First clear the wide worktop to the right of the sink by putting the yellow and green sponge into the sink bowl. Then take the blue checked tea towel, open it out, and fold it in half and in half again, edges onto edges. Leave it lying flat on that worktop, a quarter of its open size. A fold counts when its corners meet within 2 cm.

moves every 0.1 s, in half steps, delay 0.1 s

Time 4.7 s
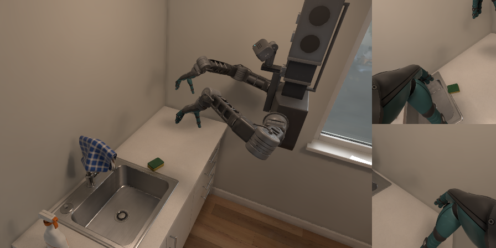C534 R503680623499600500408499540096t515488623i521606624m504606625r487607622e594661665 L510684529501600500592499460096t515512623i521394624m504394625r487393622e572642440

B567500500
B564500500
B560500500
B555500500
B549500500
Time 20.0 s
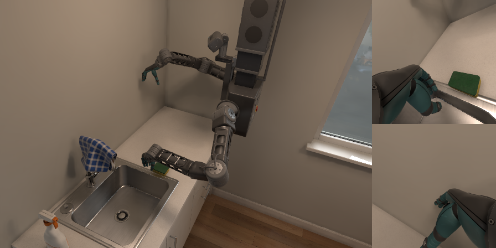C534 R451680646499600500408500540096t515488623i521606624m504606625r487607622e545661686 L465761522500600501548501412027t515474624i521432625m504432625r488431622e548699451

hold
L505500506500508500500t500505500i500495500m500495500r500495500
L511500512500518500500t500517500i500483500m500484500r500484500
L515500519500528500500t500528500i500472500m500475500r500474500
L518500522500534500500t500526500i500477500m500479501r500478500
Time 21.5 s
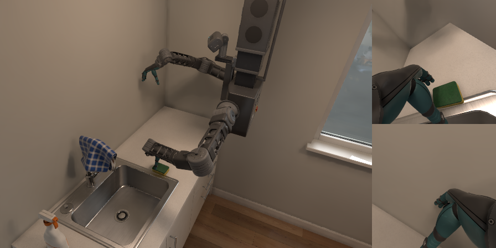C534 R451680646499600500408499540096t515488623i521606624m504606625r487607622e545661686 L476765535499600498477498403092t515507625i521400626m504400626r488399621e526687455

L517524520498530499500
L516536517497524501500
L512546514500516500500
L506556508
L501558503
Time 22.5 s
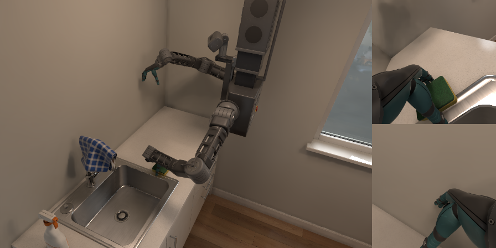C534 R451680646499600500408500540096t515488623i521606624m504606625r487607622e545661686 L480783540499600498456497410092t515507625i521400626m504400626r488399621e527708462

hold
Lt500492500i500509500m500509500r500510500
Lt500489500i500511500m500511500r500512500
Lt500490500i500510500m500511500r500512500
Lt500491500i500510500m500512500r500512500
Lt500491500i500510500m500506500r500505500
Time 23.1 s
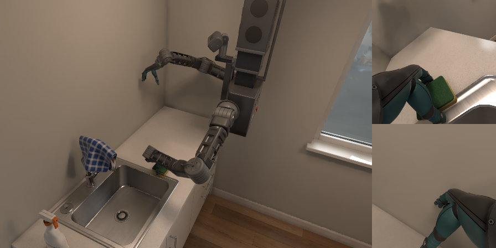C534 R451680646499600500408500540096t515488623i521606624m504606625r487607622e545661686 L480783540499600497457497410069t515496625i521412626m504412626r488412622e527707462

Lt500491500i500503500m500505500r500505500
Li500504500m500504500r500504500
Lt500499500i500502500m500503500r500507500
Lt500494499i500507499m500504499r500507500
Lt501489499i500509499m500505499r500506500
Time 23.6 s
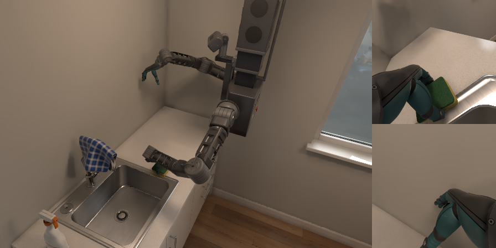C534 R451680646499600500408500540096t515488623i521606624m504606625r487607622e545661686 L480783540499600497457497410057t515491625i521418626m504418626r488419622e527707462

Lt501487499m500505499r500505500
Lt501487499i500508499m500506499r500506500
Lt500490499m500506499r500507500
Lt500494500i500505500m500505500r500507499
Lt500496500m500504500r500507499
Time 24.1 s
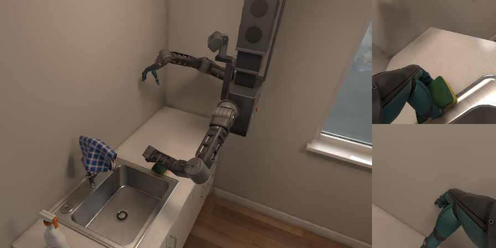C534 R451680646499600500408500540096t515488623i521606624m504606625r487607622e545661686 L480783540499600498456497410045t516484624i521425625m504424625r487425622e527707462

Lt500497500i500503500
Lm500503500r500506500
L499494497t500497500i500502500
L499482497
L497468495r500502499
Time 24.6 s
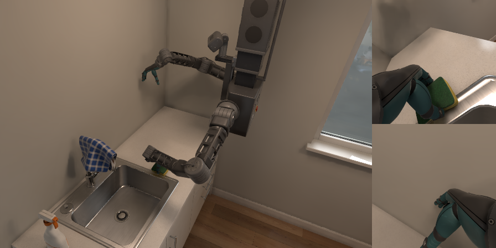C534 R451680646499600500408500540096t515488623i521606624m504606625r487607622e545661686 L480782540499600498456497410048t515488625i521425626m504425626r487428622e527707462

L496456492t500496500i500502500r500502499
L489450480500498500500
L479458460500490500500r500502499
L466468441500482500500t501495499
L457482430500480500500r500501500
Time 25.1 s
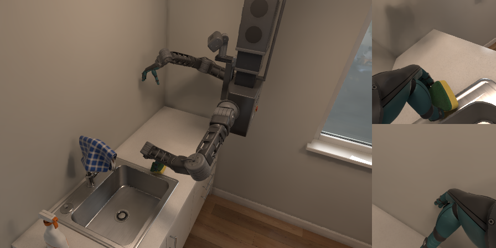C534 R451680646499600500408499540096t515488623i521606624m504606625r487607622e545661686 L477772534499600498461498408048t514489625i521426626m504425626r487428622e527698458

L454494425500478500500i500495500m500495500r500493500e498438485
L454500425502478501500t500501500i500494500m500493500r500491500e510472488
L459500431502480501500m500494500e519502491
L479502460m500498499e514512496
Lm500500499
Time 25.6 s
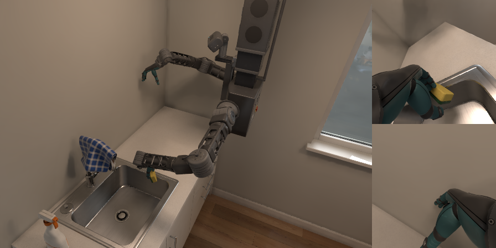C534 R451680646499600500408500540096t515488623i521606624m504606625r487607622e545661686 L465770515500600499479499402051t515486624i521420626m504419625r487420622e529689454

Lm500501500
hold
L500500500500500500500
L499500502m500501500
L499502504
L499502510i500501499
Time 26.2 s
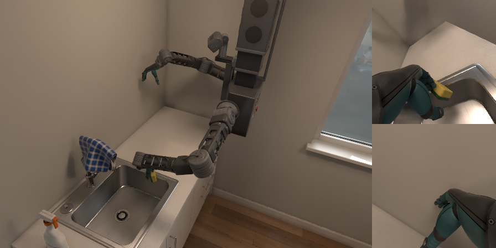C534 R451680646499600500408500540096t515488623i521606624m504606625r487607622e545661686 L465770515499600499479499402051t515486624i521420626m504420625r487420622e529689454

L499502516
L498502520
L499502525
L499502529i500499500
L499502531i500498501
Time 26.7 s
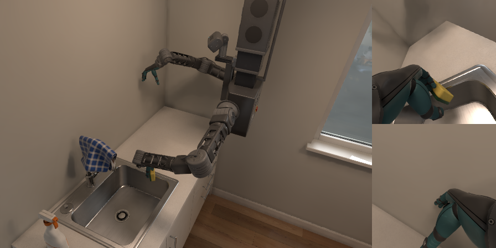C534 R451680646499600500408499540096t515488623i521606624m504606625r487607622e545661686 L465771520499600499479499402049t515486624i521422625m504421625r487420622e527690455

L497502529m500499500
L497502529
L499502529i501497501m500498501
L499502529
L499504525i500496500
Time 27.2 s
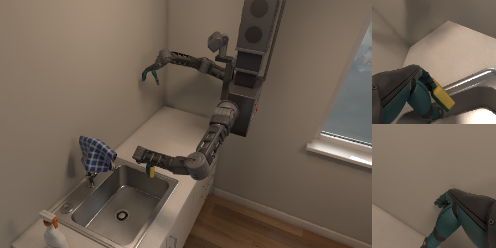C534 R451680646499600500408499540096t515488623i521606624m504606625r487607622e545661686 L464770528499600499478499402049t515486624i521422626m504421625r487420622e526697458

L500504519
L500504513m500499500
L501504504
hold
hold
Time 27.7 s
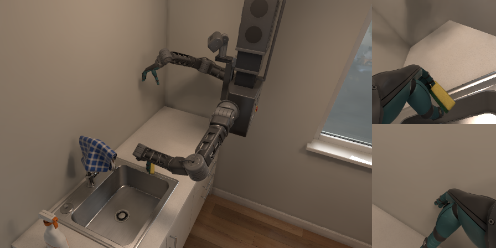C534 R451680646499600500408499540096t515488623i521606624m504606625r487607622e545661686 L464770532499600499478499402051t515486624i521419625m504420625r487420622e525700459

L503502505500496500500t500512500i500486500m500486500r500488500
L503500511500494500500i500484499m500483499
L503502518500492500500i500485499m500484499
L502502521501488498500i499493499m500492499
L501502523501488498500m500501500
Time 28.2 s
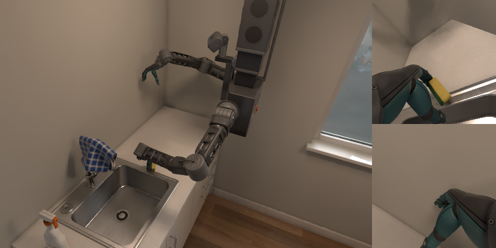C534 R451680646499600500408500540096t515488623i521606624m504606625r487607622e545661686 L464770535500600500483500401080t515497624i521401624m504403625r487408622e525700460

L501500523500488500500i499502501m500506501
L501500523500488500500i500504501
L502500521500488500500i501506501
L500500519500490500500i501506501
L500498515500492500500m500501500e496496501
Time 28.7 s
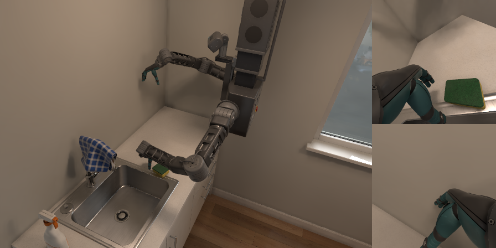C534 R451680646499600500408500540096t515488623i521606624m504606625r487607622e545661686 L464770541500600500494500400077t515498624i521405625m504408626r487408622e525702460

Li500502500
hold
L502502501
hold
hold
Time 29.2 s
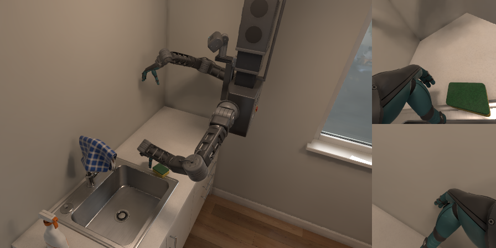C534 R451680646499600500408500540096t515488623i521606624m504606625r487607622e545661686 L464770542500600500497500400075t515498624i521408625m504408626r487408622e525701460

hold
L507500498499508502500t500509500i500491500m500491500r500491500
L514498494497518501500
L521498492496528501500r500493500
L526498491496532501500
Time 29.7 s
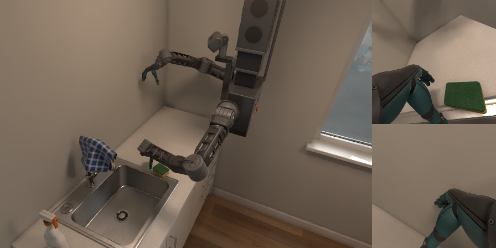C534 R451680646499600500408500540096t515488623i521606624m504606625r487607622e545661686 L466770541499600499488499401091t515506624i521400625m504400626r487400622e525701460

L530498492495534503500
L530498491495534503500
L528498490493534502500
L528498490493536502500
L528500492495536503500
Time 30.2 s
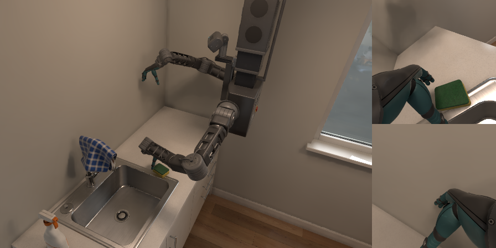C534 R451680646499600500408500540096t515488623i521606624m504606625r487607622e545661686 L474769539496600494458493410093t515507624i521399625m504399626r487399622e524700460

L525504493496532501500
L523516493496528501500
L521528494496522501500
L514544496
L504554499
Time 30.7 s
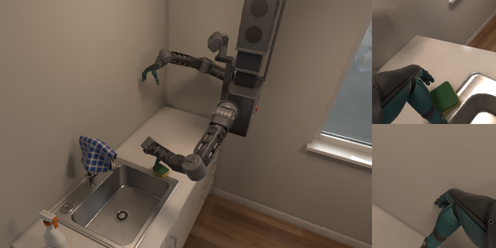C534 R451680646499600500408500540096t515488623i521606624m504606625r487607622e545661686 L480774537493599492436489424093t515507624i521399625m504399626r487399622e523702461

L500550500500500500500
L500536500
L500518500
L500508500
hold
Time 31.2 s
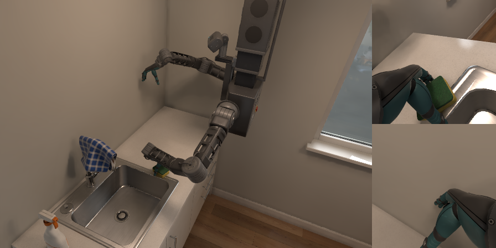C534 R451680646499600500408500540096t515488623i521606624m504606625r487607622e545661686 L480783537493599492436489424093t515507624i521399625m504399626r487399622e524708463

hold
Lt500493500i500506500m500505500r501506500
Lt500487500i500512500m500511500r501512500
Lt500488500i500511500m500511500r500512500
Lt500490500i500510500m500512500r500511500
Lt500496500i500502500m500501500r500505500
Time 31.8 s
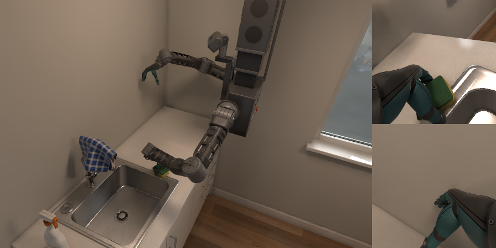C534 R451680646499600500408500540096t515488623i521606624m504606625r487607622e545661686 L480783537493599492436489424071t515496624i521410625m504409626r488410622e524708464

Lt500492500i500505500m500502500r500505500
Lt500499500i500501500r500505500
Lt500494500i500503500m500504500
Lt501489499i500506499m500505499r500504500
Lt501487499i500507500m500505499r500504500
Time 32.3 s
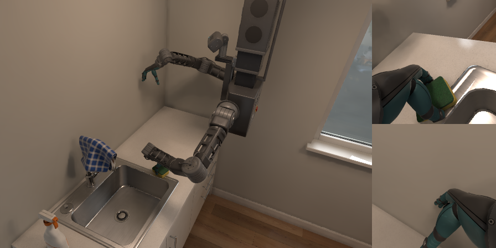C534 R451680646499600500408500540096t515488623i521606624m504606625r487607622e545661686 L480783537493599492436489424057t515488624i521416625m504415625r488417622e524708464

Lt500488499i500507500m500505499r500505500
Lt500493500m500505500r500506500
Lt500496500r500507500
Lt500497500m500504500
Lt500497500i500502500r500505499
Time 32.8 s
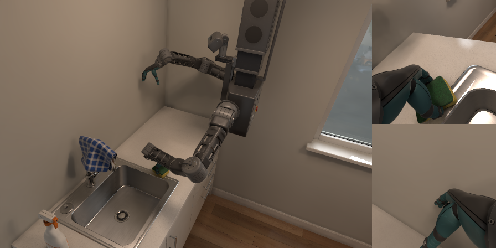C534 R451680646499600500408500540096t515488623i521606624m504606625r487607622e545661686 L480783537493599492436489424050t515485625i521420625m504419625r487421622e524708464

L500496500t500498500
L500486500i500501500
L498474499t500498500m500501500
L499468497r500503500
L501468498
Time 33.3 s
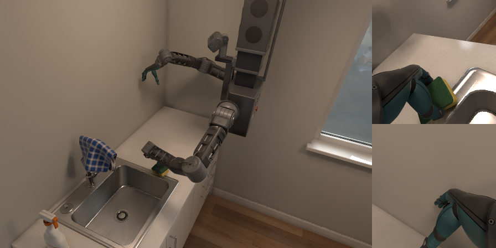C534 R451680646499600500408499540096t515488623i521606624m504606625r487607622e545661686 L480779537493599492436489424053t515488625i521420626m504420625r487423622e524705462

L500480500
L500492500
hold
hold
L500508500501498498500t500495500m500502500
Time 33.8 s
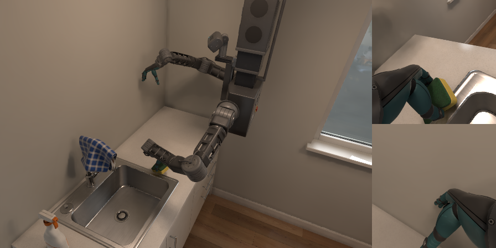C534 R451680646499600500408500540096t515488623i521606624m504606625r487607622e545661686 L480776537493599492436490424053t515488625i521420626m504420625r487423622e524704462

L502518501503496499500t501490499i500504500m500503500
L501524503503494499500t501485498i500506499m500504499
L501526504503490499500t501484498i500507499m500505499
L500522508503482497500t501485498i500507499m500505499r500504500
L498516512503474497500i500507499m500505499r500505500
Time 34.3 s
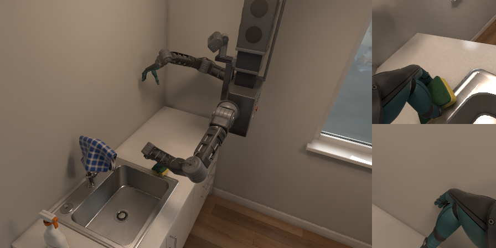C534 R451680646499600500408499540096t515488623i521606624m504606625r487607622e545661686 L481782538496600494441492420044t515482624i521423625m504422625r487423622e524707463

L496508513504468499500t500488498i500507499m500505499r500506500
L495504515504466499500t500488498i500507499m500505499
L495502515503466499500m500505499
L495502517503464499500r501505499
L493502517504464499500t500489498i500506499m500504499
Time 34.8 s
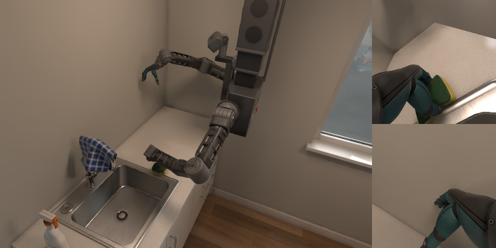C534 R451680646499600500408500540096t515488623i521606624m504606625r487607622e545661686 L480783542499600496467496406037t516478624i521427625m504425625r487426622e527707462

L491500516504464499500m500504499
L493500517504464499500
L491500516504464499500i500505500r500504500
L491500516504464501500t500491499m500503500
L489500515504464501500t499492499i500504500
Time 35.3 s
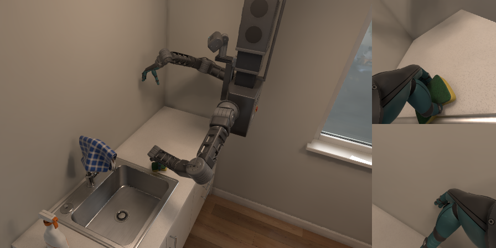C534 R451680646499600500408500540096t515488623i521606624m504606625r487607622e545661686 L477783547500600499500499400035t516477624i521427625m504427625r488428622e529705460

L489500515502466501500t499493499r500504499
L491500516500466500500t499494499i500503499r500505499
L495500517500470500500t499496500i500502500
L497500518500478500500t499496500m500502500
L501500517500488500500t499496500i500502500
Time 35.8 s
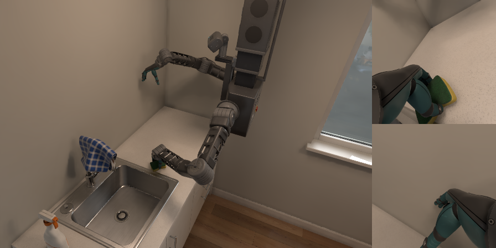C534 R451680646499600500408500540096t515488623i521606624m504606625r487607622e545661686 L475783551500600500531500405040t516482625i521426625m504427625r487430622e531707460

L505500518t499495499i500502500
L507500517
L507500517t499494499m501501499
L507500517t499491499m501502499
L509500518t500485498i500505499m500503499
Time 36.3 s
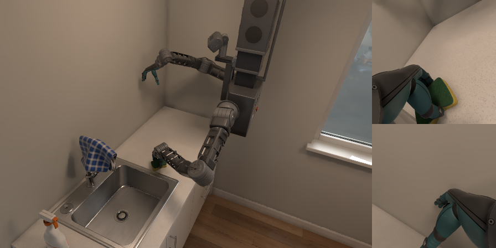C534 R451680646499600500408500540096t515488623i521606624m504606625r487607622e545661686 L476783555500600499533499406044t515486625i521426626m504427625r487431622e532711461

L510500516t501482497i500507498m500504499
L507500513t501481497
Lt501484497i500505499
L504500508t501486498i500503500
Lt501489499i500502500m500501500
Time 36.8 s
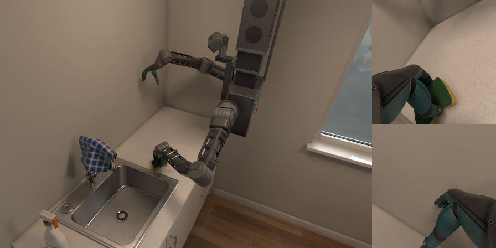C534 R451680646499600500408500540096t515488623i521606624m504606625r487607622e545661686 L477784557500600499533499406038t515482624i521430625m504429625r487431622e532712462

Lt501491499i500501500
Lt501492499i501500500
Lt501492499m500500499
Lt501493499
Lt501492499i500501500
Lt501488499i500502500m500502500
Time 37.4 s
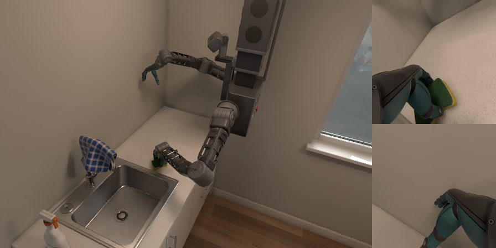C534 R451680646499600500408500540096t515488623i521606624m504606625r487607622e545661686 L477784557500600499533499406042t515485625i521428625m504428625r487431622e532712462

Lt501483498i500505499m500503500
Lt501480497i500507498m500504499
Lt501482497i500506499
Lt501486498i500503500m500502500
Lt501489499i500501500m500501500
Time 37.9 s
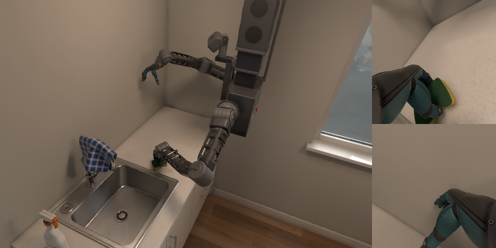C534 R451680646499600500408500540096t515488623i521606624m504606625r487607622e545661686 L477784557500600499533499406037t514482624i521430625m504429625r487431622e532712462

Lt501491499i500501500
Lt501492499i500501500m501500500
Lt501492499i500501500
Lt501493499i500501500
Li501500500
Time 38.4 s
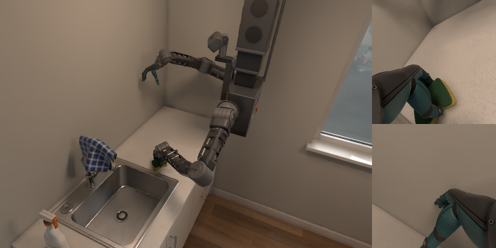C534 R451680646499600500408500540096t515488623i521606624m504606625r487607622e545661686 L477784557500600499533499406041t514484625i521428625m504428625r487431622e532712462

hold
Lt501489499i500502499
Lt501486498i500504499m500502499
Lt501484498i500505499
Lt501483498i500505499m500503499
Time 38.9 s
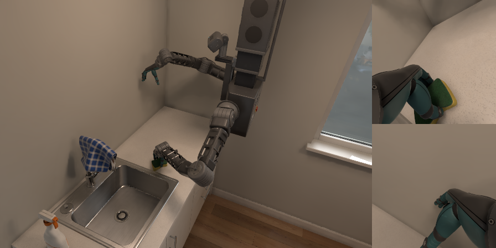C534 R451680646499600500408500540096t515488623i521606624m504606625r487607622e545661686 L477784557500600499533499406042t514485624i521428625m504428625r487431622e532712462

Lt502482498i500506499
Lt502484498i500505500
Lt501487499i500503500
Lt501490499i500501500m500501500
Lt501491499
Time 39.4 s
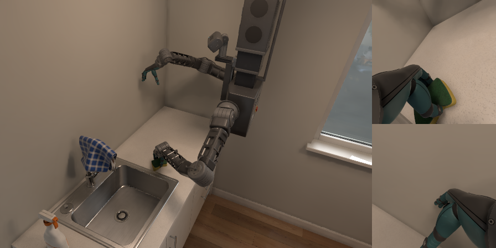C534 R451680646499600500408500540096t515488623i521606624m504606625r487607622e545661686 L477784557500600499533499406037t514482625i521430625m504429625r487431622e532712462

Lt501492499
Lt501492499i500501500m500501500
Lt501492499
Lt501492499
hold
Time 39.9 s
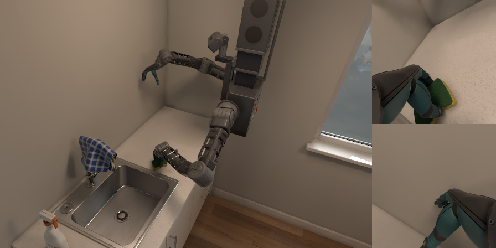C534 R451680646499600500408500540096t515488623i521606624m504606625r487607622e545661686 L477784557500600499533499406042t514485625i520428626m504428626r487431622e532712462

Li501501500m500501500
hold
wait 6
Li500502499
hold
hold
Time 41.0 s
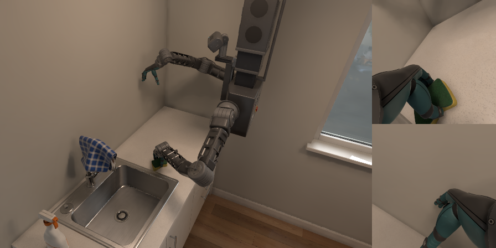C534 R451680646499600500408500540096t515488623i521606624m504606625r487607622e545661686 L477784557500600499533499406043t514486625i521427626m504428626r487431622e532712462

Lt501488499i500503500m500502499
Lt501486498i500504499
Lt501485498i500505499m500503499
Li500504499
Lt501487499
Lm500501500
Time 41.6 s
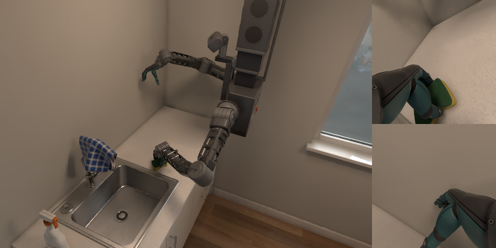C534 R451680646499600500408500540096t515488623i521606624m504606625r487607622e545661686 L477784557500600499533499406040t514484625i521429625m504429625r487431622e532712462

Lt501489499i500502500
Lt501490499
Lt501491499i500501500
Lm500501500
Lt501492499i500501500
hold
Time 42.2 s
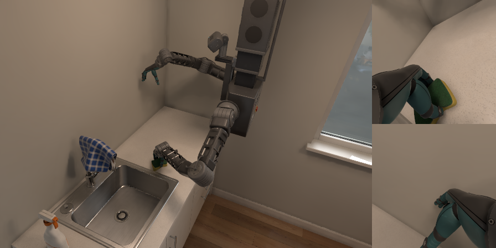C534 R451680646499600500408500540096t515488623i521606624m504606625r487607622e545661686 L477784557500600499533499406042t514485625i521428625m504429626r487431622e532712462

Lm500501499
Lt501490499
Lt501488499i500503499
Lt501486499m500502500
Lt501485498i500504499
Lt501485498
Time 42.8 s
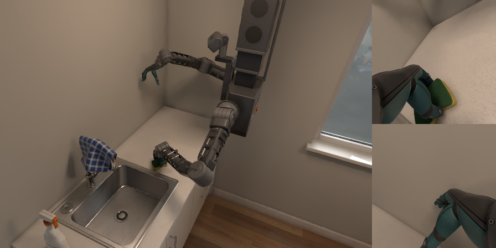C534 R451680646499600500408500540096t515488623i521606624m504606625r487607622e545661686 L477784557500600499533499406041t514484625i520428625m504429626r487431622e532712462

Lt501487498
Lt501489499i501503500
Lt501491499i501502500
Lm500501499
Lt501492499i500501500
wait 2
Lt501488499i500503500
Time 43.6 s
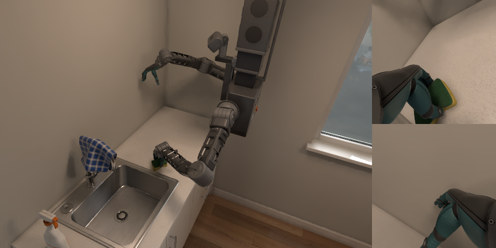C534 R451680646499600500408500540096t515488623i521606624m504606625r487607622e545661686 L477784557500600499533499406043t514486625i521427626m504428625r487431622e532712462

Lt501486499
Li500504499m501502500
hold
Lt501483497i500506498m500503499
Lt502473494i500510497m500506498
Lt503465490i500515496m500508497
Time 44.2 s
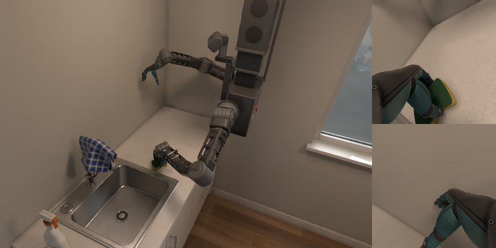C534 R451680646499600500408500540096t515488623i521606624m504606625r487607622e545661686 L477784557500600499533499406038t514483625i521430625m504429625r487431622e532712462

hold
Lt503472491i500512497m500507498r500504500
hold
Lt503475492i500511498m500506499r500505499
Lt503474491i500511497
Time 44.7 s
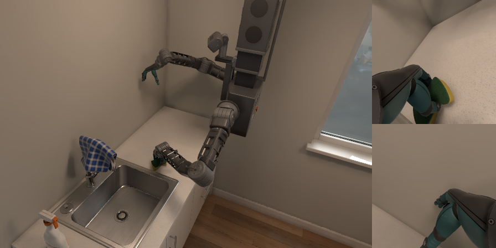C534 R451680646499600500408500540096t515488623i521606624m504606625r487607622e545661686 L477784557500600499533499406022t514472623i521436624m504434624r487433622e532712462

Li500512497m500507498r501505499
Lt503473491i500512496
Li500512496r501505500
Lt504472490i500512496m501507498
Li499513496r500505499
L504498508
